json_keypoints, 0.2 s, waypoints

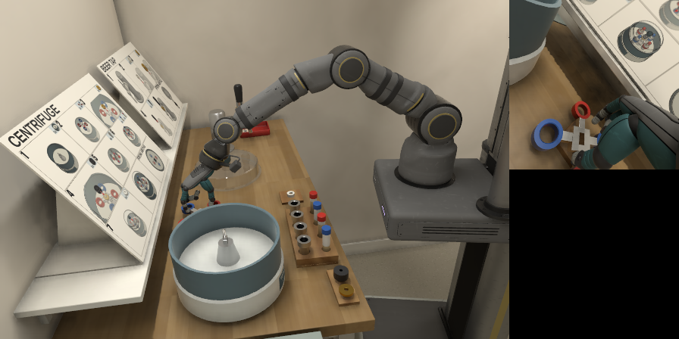R 645 156 47, 0 0 -100, 90 45 0, 32, tips 13 9 104, 13 70 105, 5 37 62. Base. Camera 339 905 563, 17 -87 -47, -99 -15 -9
{"arm": {"points": [644.8, 155.9, 167.3, 621.3, 144.0, 47.4, 667.9, 167.2, 47.3], "thumb": [12.9, 8.6, 104.5], "index": [12.7, 69.9, 105.3], "middle": [5.3, 36.5, 62.3]}, "base": [0.0, 0.0, 0.000]}

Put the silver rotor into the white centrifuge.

{"arm": {"points": [644.9, 155.5, 160.8, 621.5, 143.7, 40.8, 668.2, 166.9, 40.7], "thumb": [13.1, 8.4, 104.5], "index": [12.8, 70.1, 105.3], "middle": [5.3, 36.6, 62.4]}, "base": [0.0, 0.1, 0.000]}
